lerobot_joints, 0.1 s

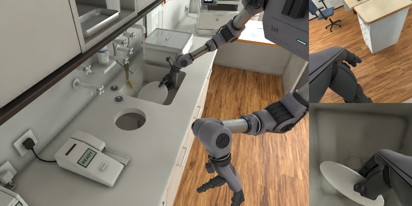R joints -21 39 81 58 -33 143, 358 -533 865, 89 26 -38, -34 -18 -92, 2, tips 15 37 124, 21 54 125, 5 53 126, -11 52 121, -29 52 109. L joints 17 -11 85 -36 -110 141, 473 292 1014, 37 5 -93, 74 -62 26, 96, tips 15 12 123, 26 -105 124, 5 -106 125, -16 -106 122, -40 -102 103. Torso joints 652. Base. Camera 763 520 1679, -25 -72 -65, -95 33 0
{"right_j1.pos": -21.0, "right_j2.pos": 39.3, "right_j3.pos": 80.9, "right_j4.pos": 58.1, "right_j5.pos": -33.5, "right_j6.pos": 143.4, "right_grip.pos": 2, "right_thumb_x.pos": 15.1, "right_thumb_y.pos": 36.5, "right_thumb_z.pos": 124.0, "right_index_x.pos": 21.1, "right_index_y.pos": 54.2, "right_index_z.pos": 125.1, "right_middle_x.pos": 5.0, "right_middle_y.pos": 53.4, "right_middle_z.pos": 125.6, "right_ring_x.pos": -11.2, "right_ring_y.pos": 52.4, "right_ring_z.pos": 121.1, "right_little_x.pos": -29.1, "right_little_y.pos": 52.2, "right_little_z.pos": 108.6, "left_j1.pos": 16.7, "left_j2.pos": -10.6, "left_j3.pos": 84.8, "left_j4.pos": -36.2, "left_j5.pos": -109.6, "left_j6.pos": 140.8, "left_grip.pos": 100, "left_thumb_x.pos": 15.0, "left_thumb_y.pos": 12.0, "left_thumb_z.pos": 123.1, "left_index_x.pos": 25.9, "left_index_y.pos": -105.4, "left_index_z.pos": 124.4, "left_middle_x.pos": 5.0, "left_middle_y.pos": -106.2, "left_middle_z.pos": 125.3, "left_ring_x.pos": -16.1, "left_ring_y.pos": -106.4, "left_ring_z.pos": 121.7, "left_little_x.pos": -39.7, "left_little_y.pos": -102.0, "left_little_z.pos": 103.2, "t1.pos": 651.7, "forward.pos": 0.0, "left.pos": 0.0, "turn_left.pos": 0.0}

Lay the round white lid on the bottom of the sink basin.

{"right_j1.pos": -15.6, "right_j2.pos": 34.3, "right_j3.pos": 73.8, "right_j4.pos": 52.3, "right_j5.pos": -35.8, "right_j6.pos": 142.5, "right_grip.pos": 0, "right_thumb_x.pos": 18.8, "right_thumb_y.pos": 65.5, "right_thumb_z.pos": 110.3, "right_index_x.pos": 20.1, "right_index_y.pos": 37.3, "right_index_z.pos": 117.2, "right_middle_x.pos": 5.0, "right_middle_y.pos": 42.7, "right_middle_z.pos": 120.5, "right_ring_x.pos": -11.4, "right_ring_y.pos": 51.0, "right_ring_z.pos": 120.6, "right_little_x.pos": -29.3, "right_little_y.pos": 51.7, "right_little_z.pos": 108.9, "left_j1.pos": 16.7, "left_j2.pos": -10.6, "left_j3.pos": 84.8, "left_j4.pos": -36.2, "left_j5.pos": -109.6, "left_j6.pos": 140.9, "left_grip.pos": 100, "left_thumb_x.pos": 15.0, "left_thumb_y.pos": 11.9, "left_thumb_z.pos": 123.1, "left_index_x.pos": 25.9, "left_index_y.pos": -105.4, "left_index_z.pos": 124.4, "left_middle_x.pos": 5.0, "left_middle_y.pos": -106.2, "left_middle_z.pos": 125.3, "left_ring_x.pos": -16.1, "left_ring_y.pos": -106.4, "left_ring_z.pos": 121.6, "left_little_x.pos": -39.7, "left_little_y.pos": -102.0, "left_little_z.pos": 103.2, "t1.pos": 651.8, "forward.pos": 0.0, "left.pos": 0.0, "turn_left.pos": 0.0}
